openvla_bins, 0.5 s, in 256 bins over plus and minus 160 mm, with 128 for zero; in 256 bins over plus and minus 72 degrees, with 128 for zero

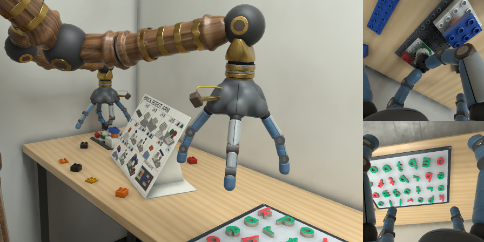R 109 87 773, -5 97 25, 17 -24 96, 195, tips 0 -110 179, 109 0 179, 0 109 179, -109 0 179. L -361 16 1693, -5 97 24, 61 22 -76, 18, tips 0 19 163, 132 0 168, 0 -19 163, -132 0 168. Base. Camera 540, 5 -97 -25

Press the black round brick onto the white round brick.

128 128 128 128 128 128 255 128 128 128 128 128 128 128 128 128 128 128 128 128 131 130 128 128 128 3 128 128 128 128 128 128 128 128 128 128 128 128 128 128 128
